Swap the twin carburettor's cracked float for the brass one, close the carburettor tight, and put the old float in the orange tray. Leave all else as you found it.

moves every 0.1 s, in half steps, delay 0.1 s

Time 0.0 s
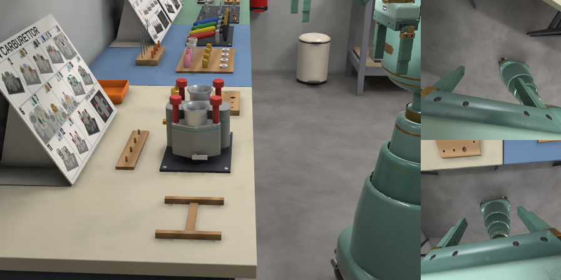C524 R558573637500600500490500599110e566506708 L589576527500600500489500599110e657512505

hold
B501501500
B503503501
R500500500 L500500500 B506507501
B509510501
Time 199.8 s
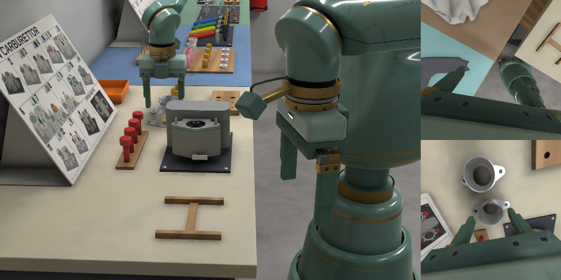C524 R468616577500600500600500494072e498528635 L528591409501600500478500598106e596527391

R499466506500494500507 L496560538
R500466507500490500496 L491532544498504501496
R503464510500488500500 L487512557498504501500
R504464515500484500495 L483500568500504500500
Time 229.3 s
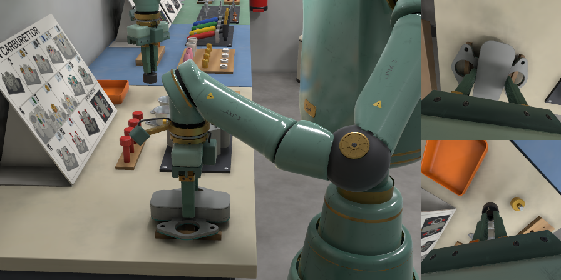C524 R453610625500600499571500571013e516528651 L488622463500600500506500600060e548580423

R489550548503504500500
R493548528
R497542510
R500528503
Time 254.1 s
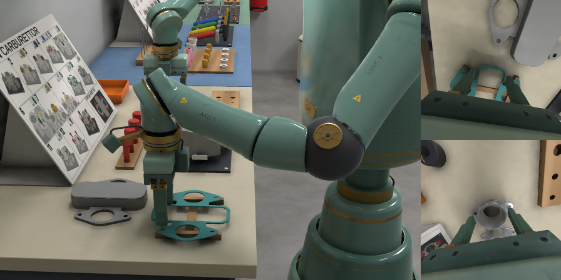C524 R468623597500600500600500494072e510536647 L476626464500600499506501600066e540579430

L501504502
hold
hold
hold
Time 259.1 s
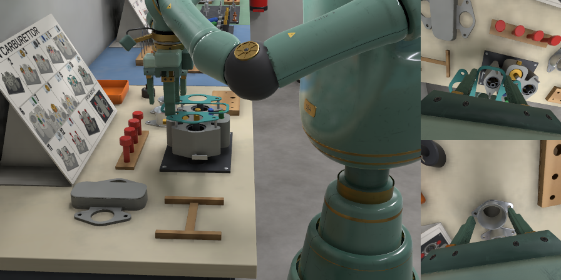C524 R468623597500600500600500494072e510536647 L478597522501600499506501600059e514559464

L504504572
L504508552
L502510529
L501516512
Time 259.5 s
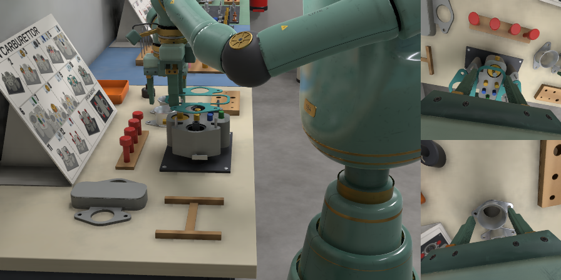C524 R468623597500600500600500494072e510536647 L478598535501600499506501600059e514558474

L501520504e509520508
L501512502
hold
hold
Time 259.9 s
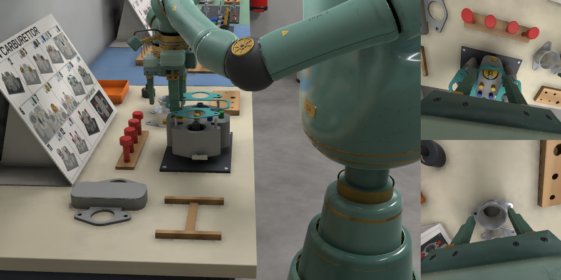C524 R468623597500600500600500494072e510536647 L478601536500600499506501600059e515561475

hold
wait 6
L501502502500498500500
L502506503
L502508503
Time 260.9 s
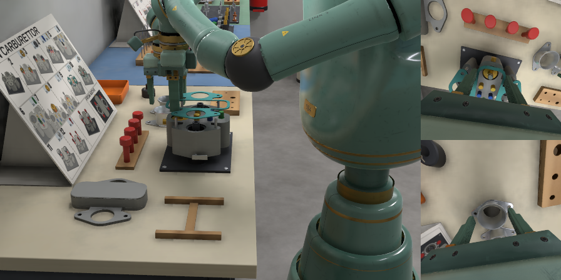C524 R468623597500600500600500494072e510536647 L478602537500600499505501600059e515561476

L503510500
L502510499
L502510499
L500510500
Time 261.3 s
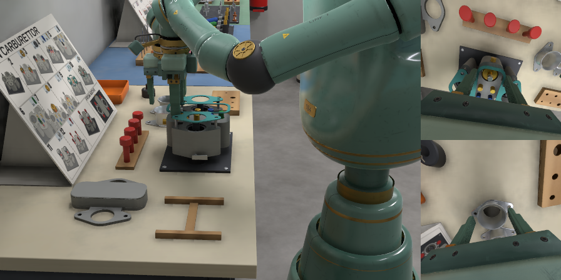C524 R468623597500600500600500494072e510536647 L479604537500600499505501600059e516562476

L501510502
L501510502
L501510502
L501508502
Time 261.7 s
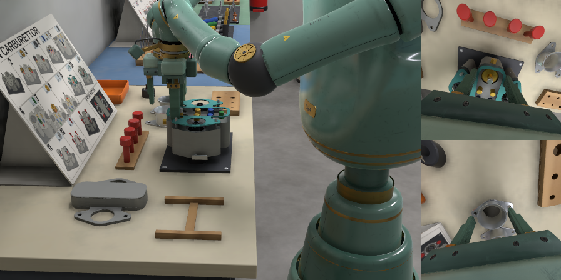C524 R468623597500600500600500494072e510536647 L478607537500600499505501600059e516564476

L501506502
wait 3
L503500500
hold
hold
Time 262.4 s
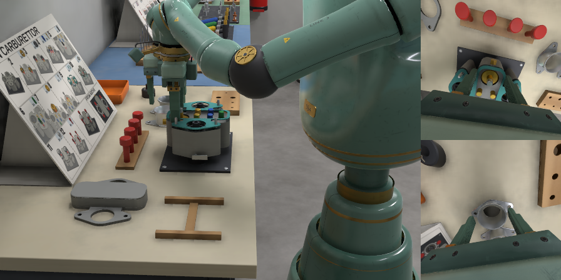C524 R468623597500600500600500494072e510536647 L479608537500600499505501600059e517564476

L501500502500498500506
hold
hold
hold
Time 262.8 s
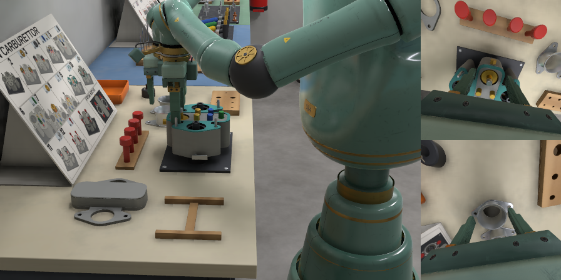C524 R468623597500600500600500494072e510536647 L479608537500600499505501600065e517564476

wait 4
L502498499
hold
hold
hold
L500486500
L499470498
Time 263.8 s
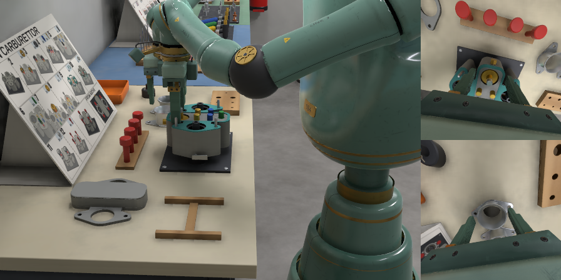C524 R468623597500600500600500494072e510536647 L479606537500600499505501600065e516564476

L497456492
L492452483500500500505
L487470470
L482492456e500502470
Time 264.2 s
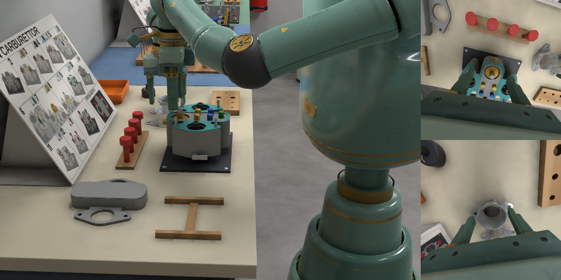C524 R468623597500600500600500494072e510536647 L477598533500600499505501600070e514558472

L475500444500502500500
L472500436
L473500433
L475504434500500500500
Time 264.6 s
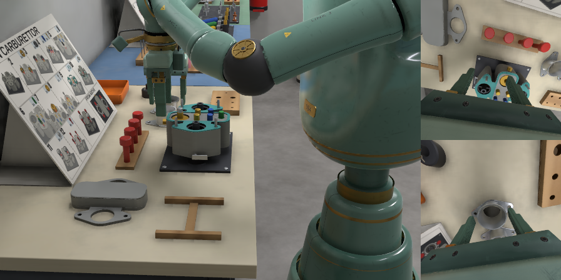C524 R468623597500600500600500494072e510536647 L470598518500600499505501600070e514560464

L475506436
L473506438e507510472
L471508442
L471514442
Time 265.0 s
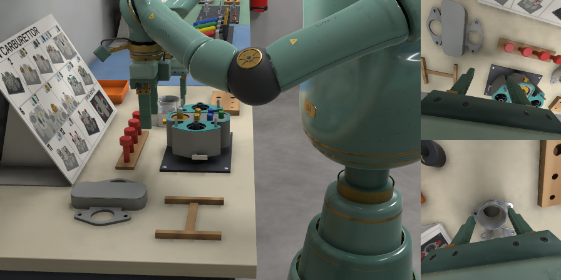C524 R468623597500600500600500494072e510536647 L464600505500600500506500600070e516561457

L469518441
L469522441
L468524444
L469528446
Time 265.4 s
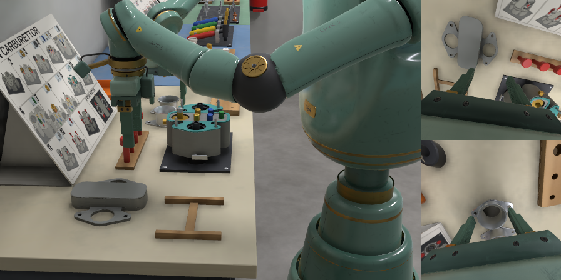C524 R468623597500600500600500494072e510536647 L457605494501600500506500600070e517562454

L473532450
L475534454
L479534458
L482538463
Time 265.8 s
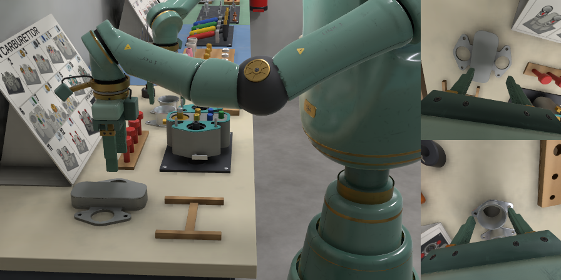C524 R468623597500600500600500494072e510536647 L452612483501600499506501600070e517563453

L487546472
L491552482
L497546492
L500534500
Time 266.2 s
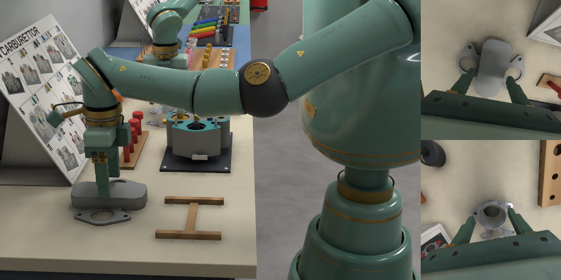C524 R468623597500600500600500494072e510536647 L450624479501600499506501600070e518565455

L500518503
hold
hold
hold
hold
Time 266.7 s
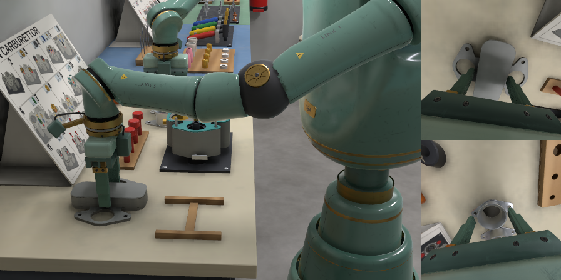C524 R468623597500600500600500494072e510536647 L449625479500600499506501600070e518565456

L500502500500500500496
hold
L501500502
hold
L500500500500500500493
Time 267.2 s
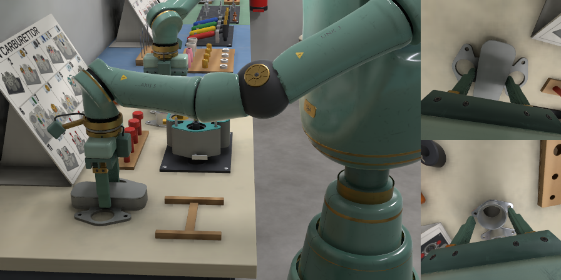C524 R468623597500600500600500494072e510536647 L449626479500600499506501600066e518565456

L500500500
L500500500500500500493
hold
hold
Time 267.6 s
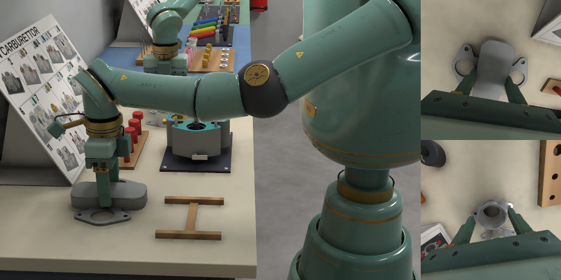C524 R468623597500600500600500494072e510536647 L449626479500600499506501600060e518565456

L500500500500500500504
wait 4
L502490499
L503478500
L501462502
L501448504
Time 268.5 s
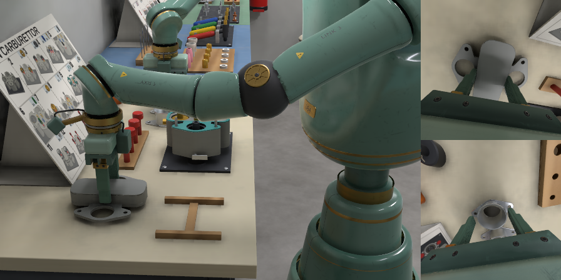C524 R468623597500600500600500494072e510536647 L449622480500600499506501600060e518565455

L506434511
L514428519
L523430528
L528438534
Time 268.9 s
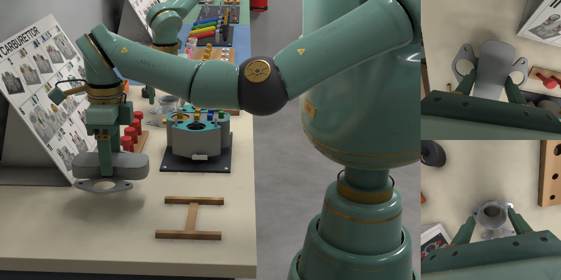C524 R468623597500600500600500494072e510536647 L452607483500600499506501600060e517562452

L530450537
L533460538
L538466544
L542470553
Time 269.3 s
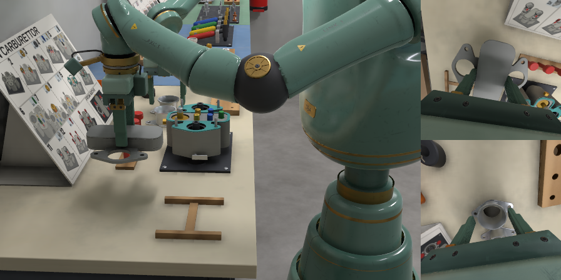C524 R468623597500600500600500494072e510536647 L459598492500600499505501600060e517561450

L549472559
L554478562
L551484562
L548488561
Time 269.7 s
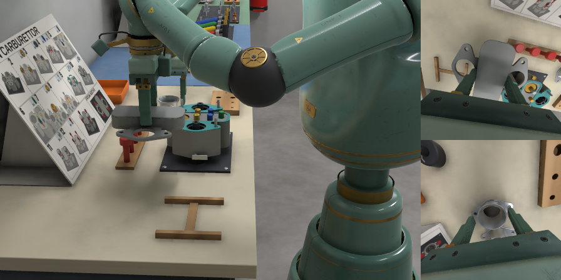C524 R468623597500600500600500494072e510536647 L470594504500600499505501600060e515558451

L548492564e495500524
L546496565
L543500565
L539498563
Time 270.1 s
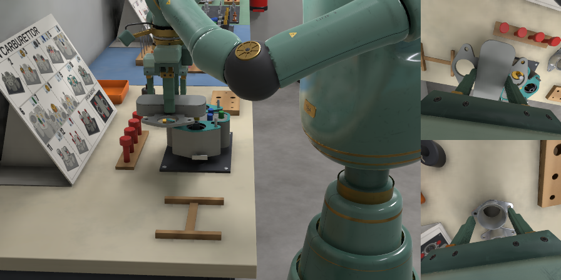C524 R468623597500600500600500494072e510536647 L481594520500600499505501600060e514557457

L538498564
L535498564
L529502553e502506539
L526504541
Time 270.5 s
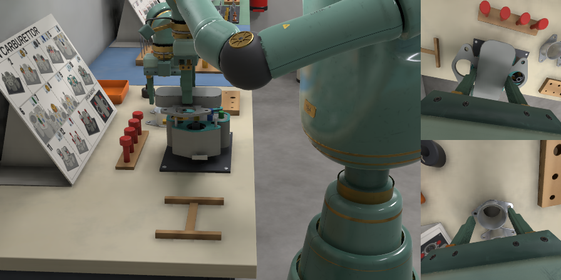C524 R468623597500600500600500494072e510536647 L488594532500600499506501600060e513557466

L520508527
L513512518
L507508510
hold
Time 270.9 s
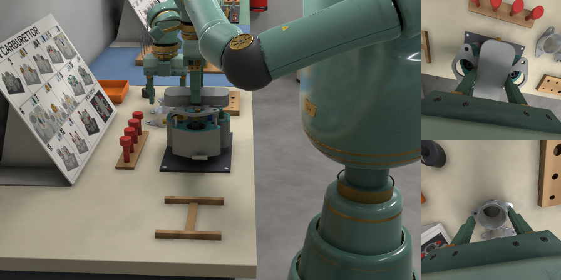C524 R468623597500600500600500494072e510536647 L490596536500600499506501600060e514558469

hold
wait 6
L502500499
L503502500
L503506500
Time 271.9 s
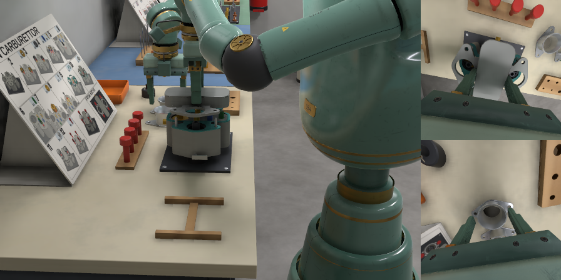C524 R468623597500600500600500494072e510536647 L490597536500600499506501600060e514559469

L502508499
L502508499
L502508499
L501508502
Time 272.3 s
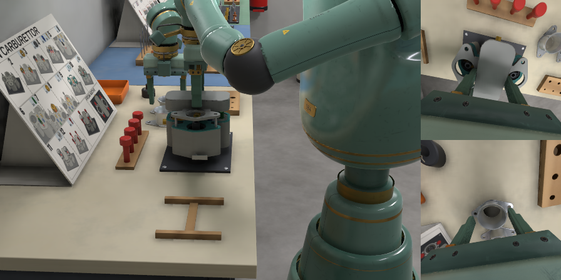C524 R468623597500600500600500494072e510536647 L490599536500600499506501600060e515560469

L501506502
L501504502
L503504500
hold
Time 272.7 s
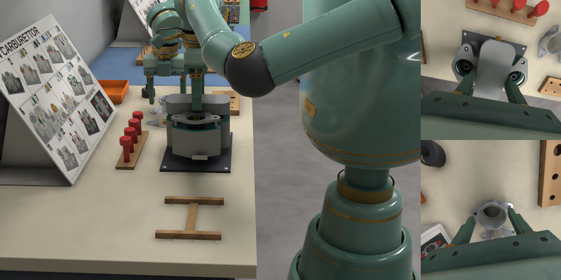C524 R468623597500600500600500494072e510536647 L490601536500600499506501600060e515562469

hold
hold
L500500500
L500502500
L502506499
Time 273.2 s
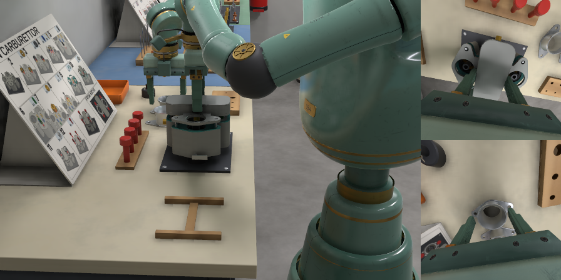C524 R468623597500600500600500494072e510536647 L490601536500600499506501600060e515562470

L502508499
L502508499
L502508499
L502508499
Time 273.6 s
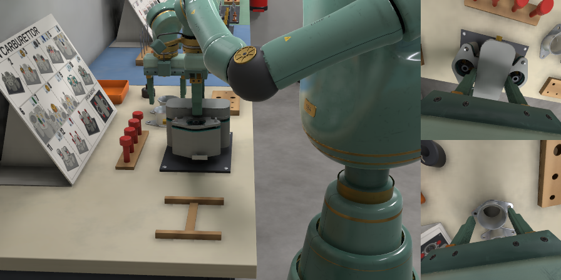C524 R468623597500600500600500494072e510536647 L490604536500600499505501600060e516564469

L500504500
L500502500
hold
hold
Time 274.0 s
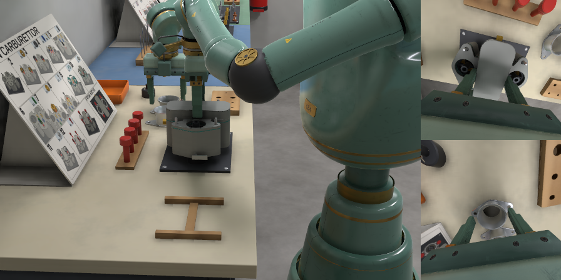C524 R468623597500600500600500494072e510536647 L490604536500600499505501600060e516564469

R503500500 L500500500500500500505
R506500501 L499500498500500500515
R506498501 L499500498500500500512
L500496500
L503486500
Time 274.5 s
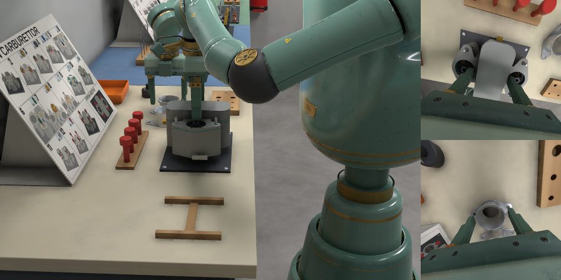C524 R469623597500600500600500494072e511536647 L490604536500600499506501600072e516564469

L503474500e494488499
L503460498
L502448493
L503444480
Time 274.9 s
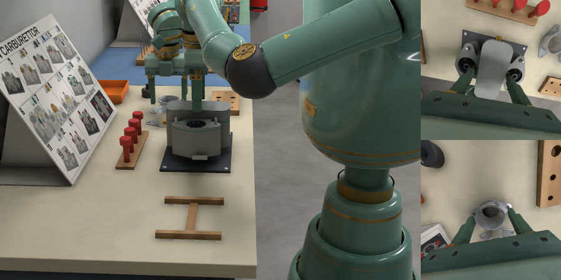C524 R469622597500600500600500494072e511536647 L490598535500600499506501600072e514558468

L506448465
L512460449e493474448
L519472436
L525480426
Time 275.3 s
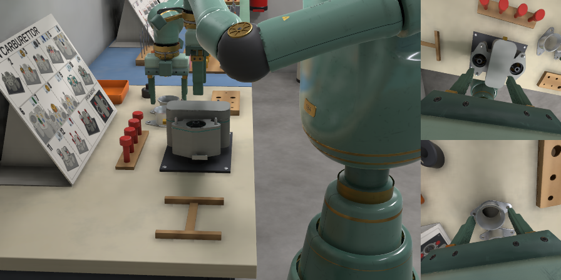C524 R469623597500600500600500494072e511536647 L493587525500600500506500600072e512552457

L530482420e515486419
L531486414
L533490410
L536494411e538496414
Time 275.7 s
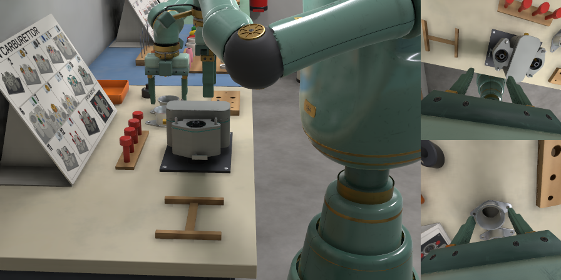C524 R469622597500600500600500494072e511536647 L499584507499600500506500600072e516549438

L537498412
L534502415
L532504419e553504428
L530502420
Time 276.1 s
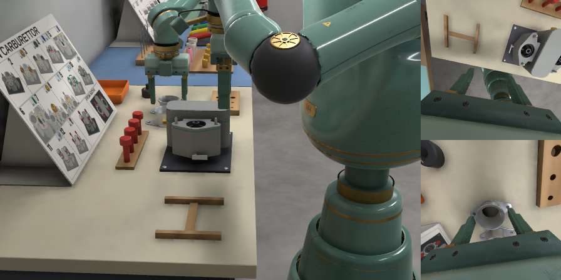C524 R469622597500600500600500494072e511536647 L505584490499600500506500600072e527549421

L530500420
L532500419e568502437
L533498420
L535498419
